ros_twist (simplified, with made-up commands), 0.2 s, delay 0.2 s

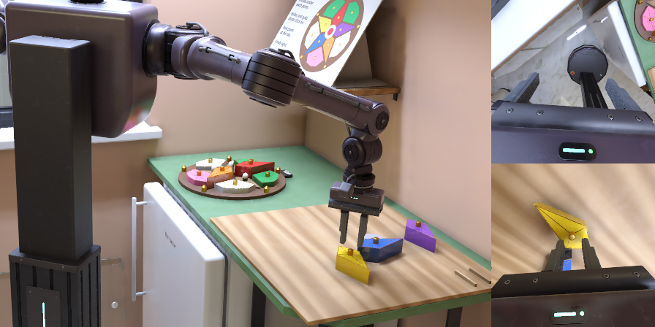R 95 -611 80, 1 1 -100, 9 100 1, 28. L 357 216 415, 0 0 -100, 0 -100 0, 110. Base. Camera -1447 -763 755, 92 24 -32, 27 -96 5

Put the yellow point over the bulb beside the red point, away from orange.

right_twist: {linear: {x: -0.001, y: -0.002, z: -0.002}, angular: {x: 0.00, y: 0.00, z: 0.00}}
right_gripper: {position: 0.028}
left_twist: {linear: {x: 0.000, y: 0.000, z: 0.000}, angular: {x: 0.00, y: 0.00, z: 0.00}}
left_gripper: {position: 0.110}
cmd_vel: {linear: {x: 0.000, y: 0.000}, angular: {z: 0.00}}
